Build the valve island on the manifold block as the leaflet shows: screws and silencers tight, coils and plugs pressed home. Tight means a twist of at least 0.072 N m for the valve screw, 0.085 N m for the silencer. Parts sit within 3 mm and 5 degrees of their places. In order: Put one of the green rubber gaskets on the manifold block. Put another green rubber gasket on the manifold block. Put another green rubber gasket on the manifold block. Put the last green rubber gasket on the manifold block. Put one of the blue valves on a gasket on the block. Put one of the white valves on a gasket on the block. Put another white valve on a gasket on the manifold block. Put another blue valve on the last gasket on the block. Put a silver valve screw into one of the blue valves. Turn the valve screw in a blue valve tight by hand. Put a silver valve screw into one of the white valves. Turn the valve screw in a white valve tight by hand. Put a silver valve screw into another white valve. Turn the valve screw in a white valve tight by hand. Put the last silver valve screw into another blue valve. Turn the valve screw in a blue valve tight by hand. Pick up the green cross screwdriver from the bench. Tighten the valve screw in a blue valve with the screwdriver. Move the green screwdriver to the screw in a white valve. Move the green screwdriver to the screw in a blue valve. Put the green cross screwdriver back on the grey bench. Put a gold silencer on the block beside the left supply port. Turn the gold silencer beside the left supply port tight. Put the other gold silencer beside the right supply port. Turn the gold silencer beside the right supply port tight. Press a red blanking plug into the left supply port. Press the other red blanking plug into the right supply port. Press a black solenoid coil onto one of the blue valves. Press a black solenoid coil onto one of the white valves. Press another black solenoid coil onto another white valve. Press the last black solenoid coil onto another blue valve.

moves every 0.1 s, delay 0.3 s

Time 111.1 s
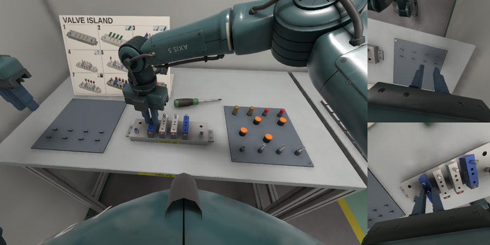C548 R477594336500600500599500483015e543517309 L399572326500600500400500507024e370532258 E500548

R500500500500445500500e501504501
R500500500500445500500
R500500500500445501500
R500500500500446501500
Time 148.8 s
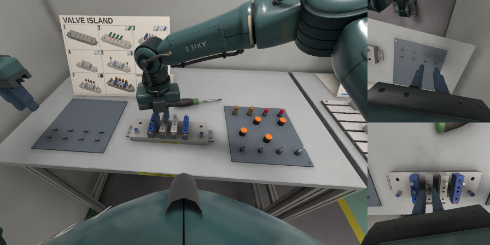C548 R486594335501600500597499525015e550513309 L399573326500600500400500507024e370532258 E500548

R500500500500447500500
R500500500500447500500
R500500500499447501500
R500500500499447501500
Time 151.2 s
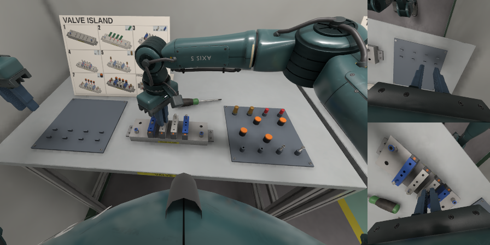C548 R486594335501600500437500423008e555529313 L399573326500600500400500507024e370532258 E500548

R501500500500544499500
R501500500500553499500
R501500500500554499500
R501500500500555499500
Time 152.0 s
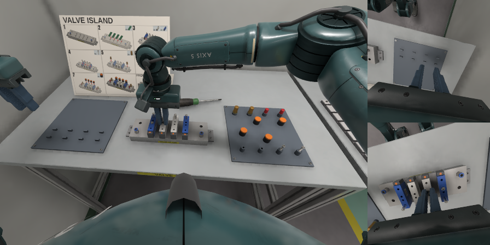C548 R486594335501600500402501517008e555525312 L399572326500600500400500507024e370532258 E500548

R499500500500555500500e497491498
R499500500500554500500
R499500500500555500500
R499500501500555499500
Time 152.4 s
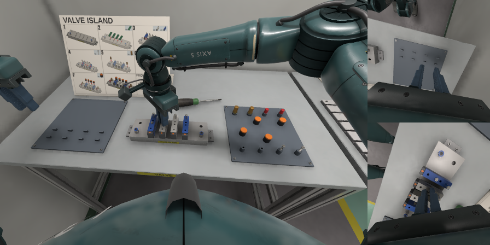C548 R486594335501600500446500584008e555523312 L399572327500600500400500507024e370532258 E500548

R499500501500555499500
R499500501501555500500
R499500501501554500500e495487496
R499500502501554500500
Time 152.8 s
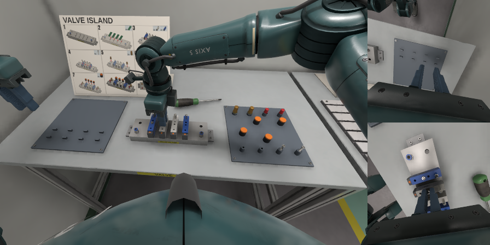C548 R486594335501600500526500597008e553520311 L399572327500600500400500507024e370532258 E500548

R499500502501555499500
R500500502501555499500
R500500502501554499500
R500500502501555499500
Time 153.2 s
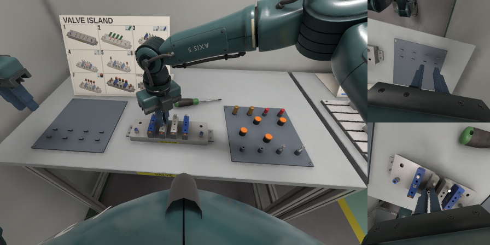C548 R486594335500600500589500546008e551515310 L399572327500600500400500507024e370532258 E500548

R500500502501555499500
R501500502501555499500
R501500502501554499500
R501500502501554499500
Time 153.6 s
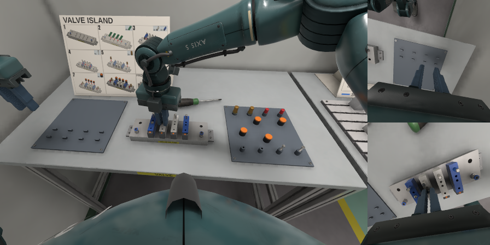C548 R486594335500600500594499466008e549511308 L399572327500600500400500507024e370532258 E500548

R501500502501554499500
R501501502501555499500e487487491
R502501502501551499500
R502500501500531499500
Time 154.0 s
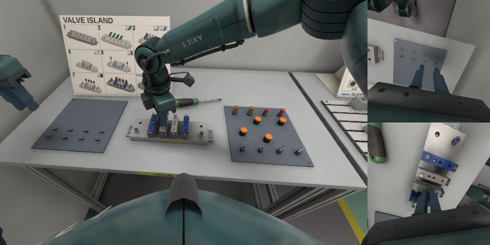C548 R486594335500600500539500408008e546506306 L399572327500600500400500507024e370532258 E500548

R502500501500511499500
hold
hold
R502500501500477500510
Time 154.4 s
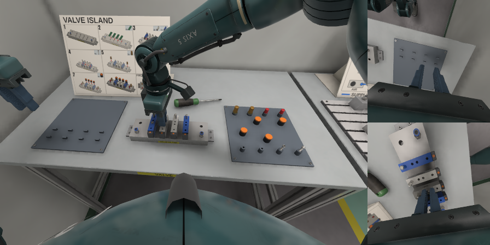C548 R486594335500600500481500402008e542502303 L399572326500600500400500507024e370532258 E500548

R502500501500454500507
R501500501500445500500
R500500500500445500500
R500500500500446500500
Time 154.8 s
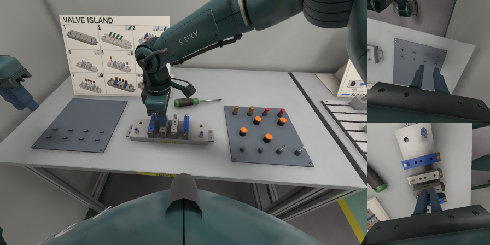C548 R486594335500600500503500400014e542503303 L399572327500600500400500507024e370532258 E500548

R500500500500446500500
R499500500500445500500
R500500500500446500500
R500500500500446500500
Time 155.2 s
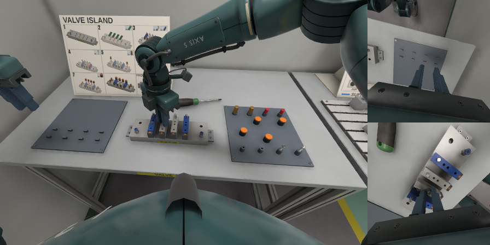C548 R486594335501600500576500435015e547508306 L399572327500600500400500507024e370532258 E500548

R500501499500445501500e506507503
R500500500499445501500
R500500500500446500500
R500500500500446500500
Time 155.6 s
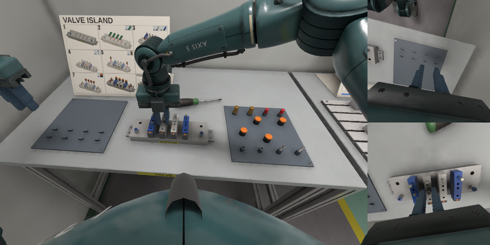C548 R486594335501600501599499511015e550513309 L399572326500600500400500507024e370532258 E500548

R500500500500446500500
R500500500500445500500
R500500500499445500500
R500500500499445501500e503507502
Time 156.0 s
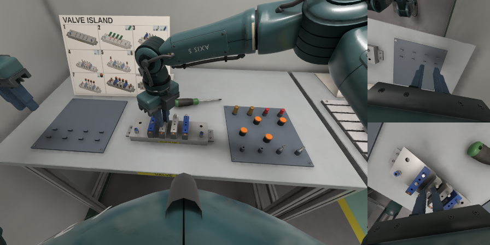C548 R486594335501600500559499581015e552517310 L399572326500600500400500507024e370532258 E500548

R500500500500446501500
R500500499500446500500
R500500500500446500500
R499500501500446501500
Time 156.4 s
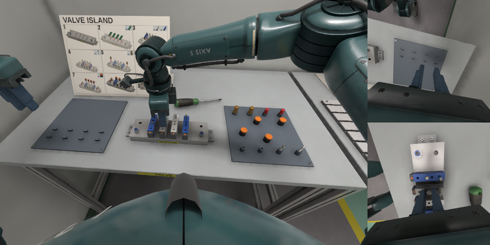C548 R486594335500600500481500598015e554521311 L399572326500600500400500507024e370532258 E500548

R500500500500445500500
R500500499500445500500e500504501
R500500500500445500500
R500500500500446500500
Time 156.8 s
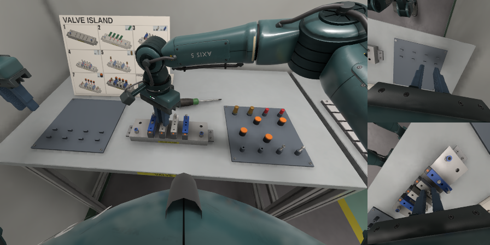C548 R486594335500600501415500553015e555524312 L399572326500600500400500507024e370532258 E500548

R500500500499446500500
R500500500499445500500
R500500500500449500500
R500501500500469500500
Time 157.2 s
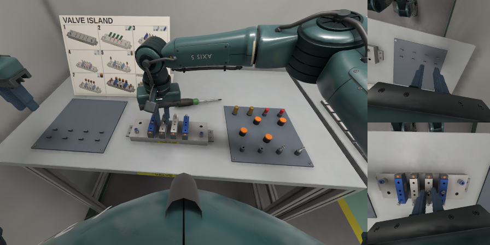C548 R486594335501600501404501473015e555526312 L399573326500600500400500507024e370532258 E500548

R500500500500489500500
hold
R500500500500500500485
hold
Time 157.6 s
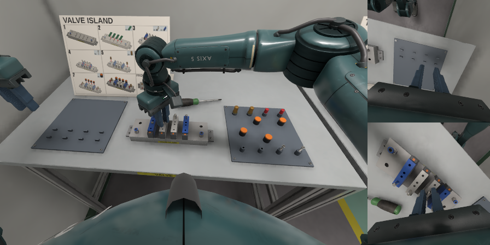C548 R486594335501600500435501424015e556529313 L399573326500600500400500507024e370532258 E500548

R499501500
hold
R500501500500504500500
R500501500500523500500e500494499
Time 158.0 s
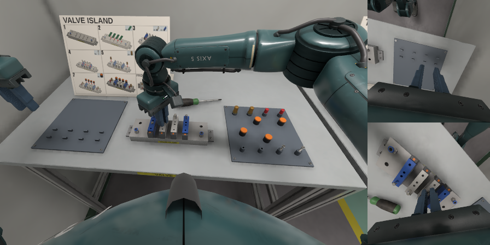C548 R486594335501600500435501424008e556529313 L399573327500600500400500507024e370532258 E500548

R500501500500543500500
R500501500500553500500
R500501500500554500500
R500501500500554499500
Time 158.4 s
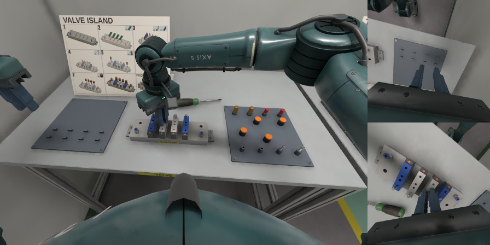C548 R486594335501600500419501441008e555528313 L399572326500600500400500507024e370532258 E500548

R500501500500555499500
R500501500500555499500
R500501500501554500500
R500501500501555500500e498490498
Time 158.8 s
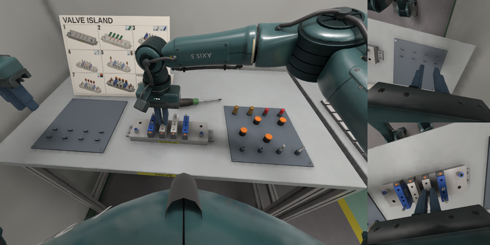C548 R486594335501600500402501519008e555526312 L399572327500600500400500507024e370532258 E500548

R499501500500555500500
R499501501500554500500
R499501501500555500500
R499501501500555499500
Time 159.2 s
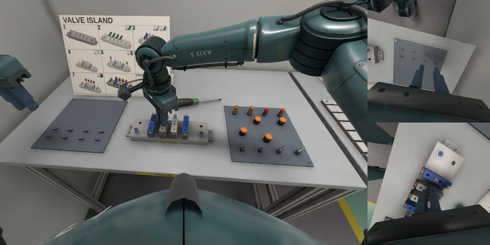C548 R486594335500600500448500585008e554523312 L399572326500600500400500507024e370532258 E500548

R499501501500555499500
R499501501501555500500
R499501501501555500500e496489497
R500501501501554500500
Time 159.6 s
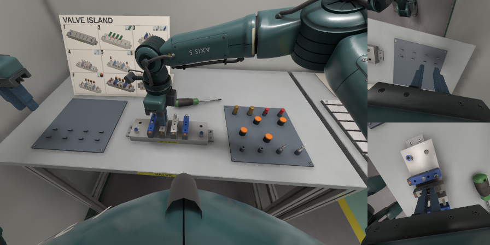C548 R486594335501600500527500596008e553520311 L399572327500600500400500507024e370532258 E500548

R500501501501555499500
R500501501500555499500
R500501501501554499500
R500501501501555499500
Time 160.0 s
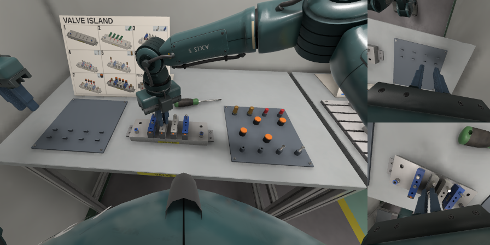C548 R486594335500600500589500545008e552516310 L399573327500600500400500507024e370532258 E500548

R500501501500555500500e491487494
R500501501500555500500
R500501501501554499500
R500501501500555499500
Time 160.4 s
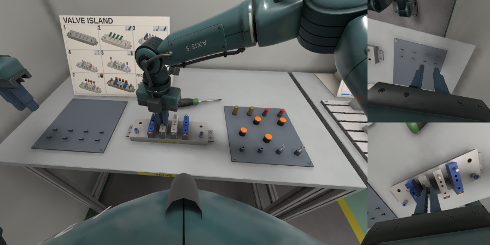C548 R486594335500600500593500464008e549512308 L399573327500600500400500507024e370532258 E500548

R500501501500555499500
R500501501500554499500
R500501501501551499500
R500501501501532500500
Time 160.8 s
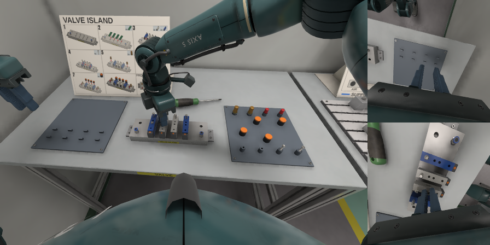C548 R486594335500600500537500407008e546506306 L399572327500600500400500507024e370532258 E500548

R500501501500511500500
hold
hold
R500500500500500500500
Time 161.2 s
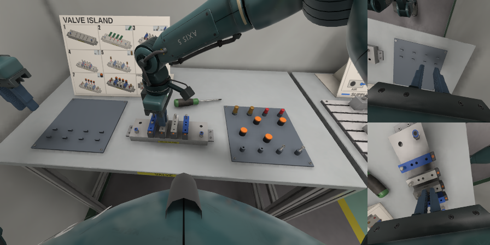C548 R486594335501600500479500402008e542502303 L399572327500600500400500507024e370532258 E500548

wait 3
R500501501500476500510
R500501501500453500507
R500500500500446500500
R500500500500445501500
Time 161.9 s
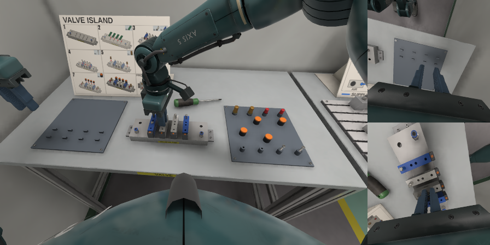C548 R486594335501600500478500402008e541502303 L399572326500600500400500507024e370532258 E500548

R500500500500445500500
R500500500500445500500
R500500500499446500500
R500500500499445500500
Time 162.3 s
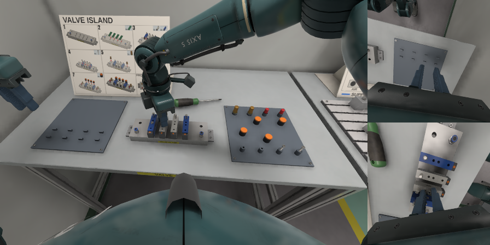C548 R486594335501600500551500414015e546507306 L399572327500600500400500507024e370532258 E500548

R500500500500445501500
R500500499500446501500
R500500500500445500500e503508503
R499500500500445500500
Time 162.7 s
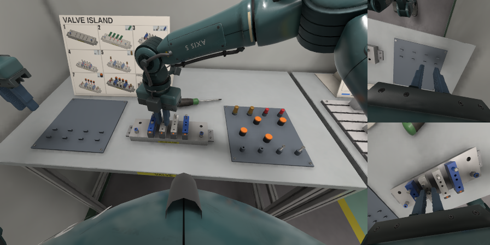C548 R486594335501600500598499480015e549512308 L399572326500600500400500507024e370532258 E500548

R499500500500445500500
R500500500500446500500
R501500500499446501500
R500500500499446501500
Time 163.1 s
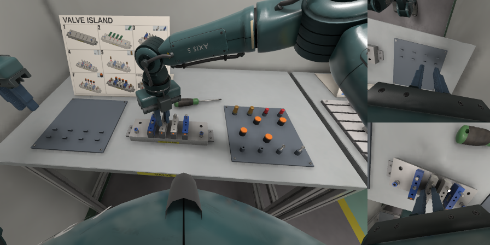C548 R486594335501600501581499559015e552516310 L399572326500600500400500507024e370532258 E500548

R500500500500446500500e502505501
R500500500500445500500
R500500500500445500500
R500500500500446501500
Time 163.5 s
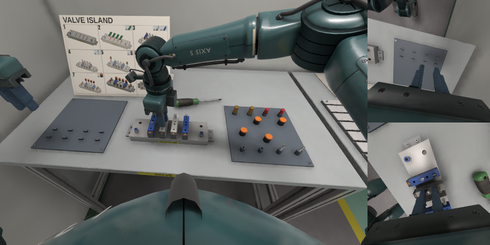C548 R486594335500600500512500599015e554521311 L399572326500600500400500507024e370532258 E500548

R500501499500445500500
R500500500500445500500
R500500500500445500500e501505501
R500500501500445500500
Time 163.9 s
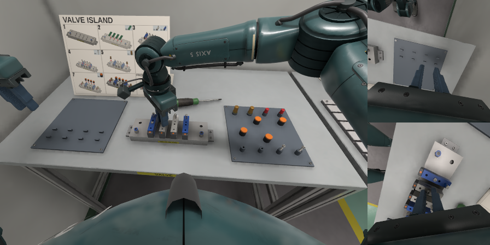C548 R486594335500600500435500576015e555524312 L399572326500600500400500507024e370532258 E500548

R500500500499445500500
R500500500499446500500
R500500500500445501500e502501500
R500500500500448501500
